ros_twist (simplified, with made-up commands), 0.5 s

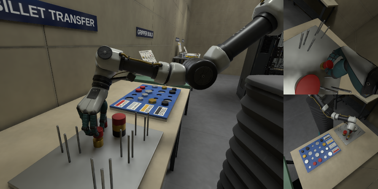R 588 -140 62, 0 0 -100, 34 94 0, 26, tips 16 25 124, 24 66 125, 5 66 125, -10 40 60, -21 40 54. Base. Camera 463 276 339, -5 -94 -34, -100 4 3

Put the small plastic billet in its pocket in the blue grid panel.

twist: {linear: {x: -0.017, y: -0.071, z: 0.163}, angular: {x: -0.01, y: 0.00, z: -0.18}}
gripper: {position: 0.011}
thumb: {thumb_x: -0.001, thumb_y: -0.006, thumb_z: 0.001}
index: {index_x: 0.002, index_y: 0.005, index_z: 0.001}
middle: {middle_x: 0.000, middle_y: 0.003, middle_z: 0.001}
ring: {ring_x: 0.000, ring_y: 0.002, ring_z: -0.005}
little: {little_x: -0.001, little_y: 0.002, little_z: -0.002}
cmd_vel: {linear: {x: 0.000, y: 0.000}, angular: {z: 0.000}}
